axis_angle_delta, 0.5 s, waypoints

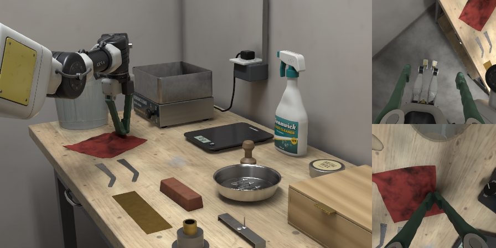R 796 -269 930, 4 -1 -100, 96 -28 4, 0. L 433 -28 1208, 0 0 -100, 0 -100 0, 124. Camera -558 -918 1392, 91 30 -29, 31 -95 -3

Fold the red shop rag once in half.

right position: 0.0 0.0 0.0; gripper: 2.8
left position: 0.0 0.0 0.0
